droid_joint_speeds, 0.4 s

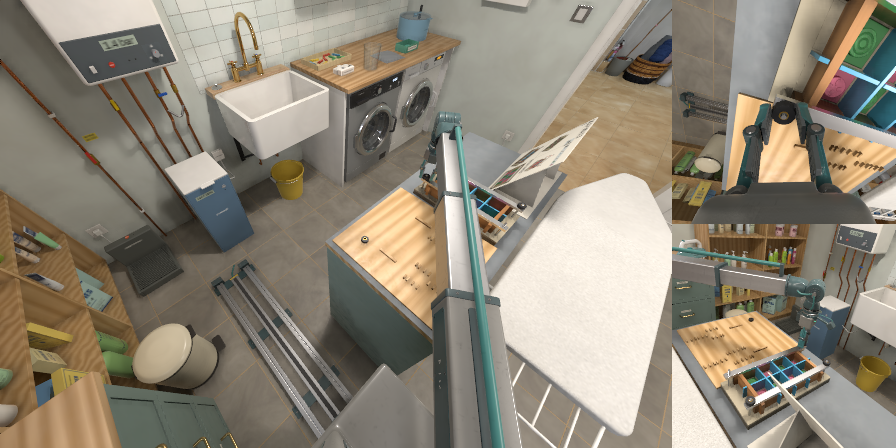R joints -35 93 237 237 0 -93 -165, 810 538 944, 0 0 -100, 35 -93 0, 30. Torso joints 630. Base. Camera 6 225 1613, 42 45 -79, 73 -68 0

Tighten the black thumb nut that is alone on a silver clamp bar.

[0.00, 0.00, 0.000, 0.000, 0.01, 0.01, 1.89, 0.99, 0.000, 0.000, 0.000, 0.000]
